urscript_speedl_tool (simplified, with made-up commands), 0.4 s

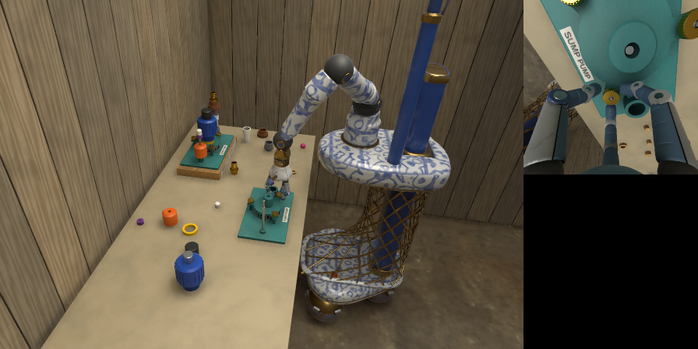R 100 975 1256, 0 100 0, -54 0 84, 33, tips 0 -24 146, 21 12 146, -21 12 147. Base. Camera 1042, 2 57 82, 100 -3 0

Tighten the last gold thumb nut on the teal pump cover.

speedl(in_tool([0.000, 0.000, 0.000, 0.00, 0.00, 0.00]), a=5)
rq_move(214)
set_thumb([0.000, 0.011, -0.001])
set_index([-0.010, -0.005, 0.000])
set_middle([0.009, -0.008, 0.000])
set_base([0.000, 0.000, 0.000])
